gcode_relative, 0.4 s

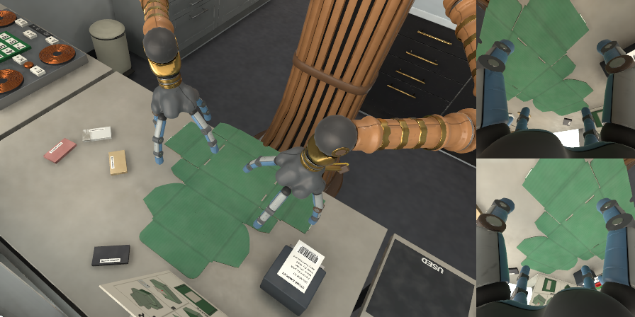R 728 -161 136, 0 22 -98, -1 98 22, 195, tips 0 -110 179, 109 0 179, 0 109 179, -109 0 179. L 726 167 136, 0 -23 -97, -1 97 -23, 195, tips 0 110 179, 110 0 179, 0 -110 179, -110 0 179. Base. Camera 1225 288 871, -56 -29 -78, -57 82 10

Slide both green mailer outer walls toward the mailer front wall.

T1 G91 G1 X-1.1 Y0.2 Z-9.8 A0.0 B0.0 C0.0 S183.1
T1 M100 (thumb) 0.0 10.9 0.0
T1 M100 (index) -9.9 0.0 0.0
T1 M100 (middle) 0.0 -9.9 0.0
T1 M100 (ring) 10.0 0.1 0.0
T2 G91 G1 X0.6 Y-1.1 Z-8.8 A0.0 B0.0 C0.0 S183.0
T2 M100 (thumb) 0.0 -11.0 0.0
T2 M100 (index) -11.0 0.0 0.0
T2 M100 (middle) 0.0 11.0 0.0
T2 M100 (ring) 11.0 0.0 0.0
